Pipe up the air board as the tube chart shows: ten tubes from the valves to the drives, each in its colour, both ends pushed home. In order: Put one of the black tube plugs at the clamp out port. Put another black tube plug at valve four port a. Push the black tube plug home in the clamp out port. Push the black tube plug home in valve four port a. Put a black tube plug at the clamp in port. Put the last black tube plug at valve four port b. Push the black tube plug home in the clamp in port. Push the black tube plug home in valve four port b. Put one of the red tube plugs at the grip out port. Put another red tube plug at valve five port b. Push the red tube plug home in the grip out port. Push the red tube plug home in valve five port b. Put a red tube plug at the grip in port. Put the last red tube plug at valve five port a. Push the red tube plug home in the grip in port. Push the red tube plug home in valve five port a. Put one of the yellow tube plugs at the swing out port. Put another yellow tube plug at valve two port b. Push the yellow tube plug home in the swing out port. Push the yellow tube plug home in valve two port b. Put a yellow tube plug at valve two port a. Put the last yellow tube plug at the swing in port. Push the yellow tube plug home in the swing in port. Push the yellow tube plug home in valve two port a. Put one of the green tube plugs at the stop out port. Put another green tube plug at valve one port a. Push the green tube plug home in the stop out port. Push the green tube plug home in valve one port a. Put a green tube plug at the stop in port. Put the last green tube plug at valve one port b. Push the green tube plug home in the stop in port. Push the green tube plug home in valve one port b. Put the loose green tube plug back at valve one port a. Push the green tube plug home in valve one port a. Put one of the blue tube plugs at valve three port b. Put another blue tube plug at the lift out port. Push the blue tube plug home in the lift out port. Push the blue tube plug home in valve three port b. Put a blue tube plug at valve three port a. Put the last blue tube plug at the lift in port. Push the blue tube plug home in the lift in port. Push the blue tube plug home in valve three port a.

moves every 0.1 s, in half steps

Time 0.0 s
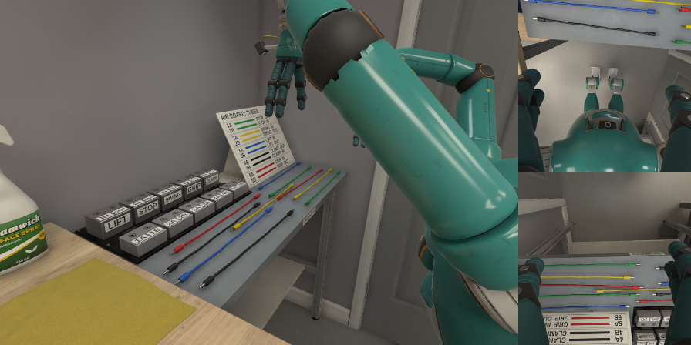C518 R582539471500600500454500411126t500425646i512574647m488574647e656495474 L517512410500600500546500589126t500575645i512426647m488426647e526488345

hold
R500496500 L502494499
R502482499e504474485 L502482499e504484499
R503466498501500502500e508450476 L503466498501500502500e508466497
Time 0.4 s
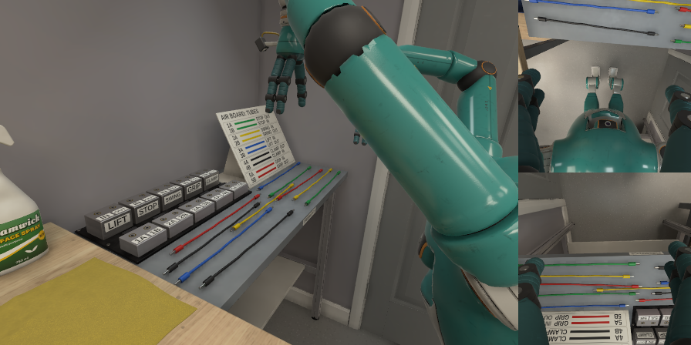C518 R583537471501600500454500411126t500425646i512574647m488574647e656493473 L517510409500600500546500589126t500575645i512426647m488426647e527487345

R502454499e508438473 L503454498e512454499
R503446501e505436472 L503444498e518454505
R503446501e504438473 L503446501e518454505
R502454499501500502500e506442477 L503452501501500502500e513456501
